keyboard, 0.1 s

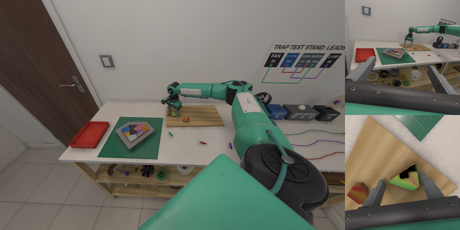R 10 569 675, 0 100 0, -75 0 66, 73. L -500 320 -77, 46 7 89, 89 -2 -46, 110. Base. Head -37 41. Camera 1454, 0 66 75, 100 0 0

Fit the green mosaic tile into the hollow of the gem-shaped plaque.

-
